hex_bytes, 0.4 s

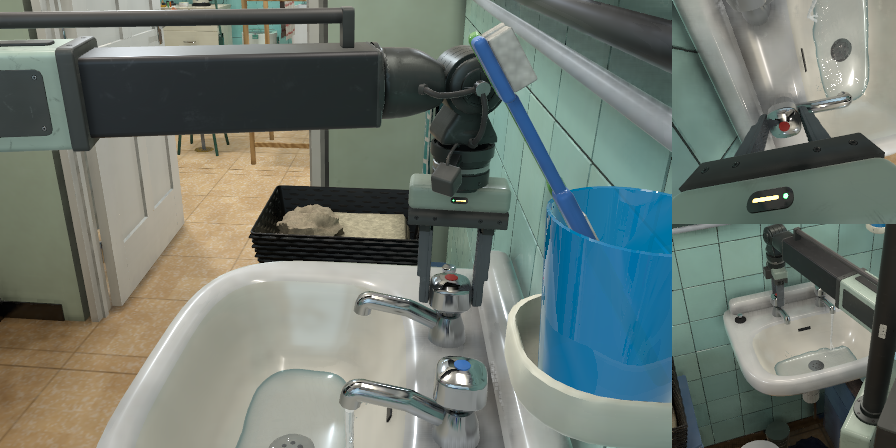R 140 380 657, 0 100 0, -99 0 15, 52. Camera 508, 0 40 92, 100 0 0

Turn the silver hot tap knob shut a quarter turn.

8047F9802800800800624
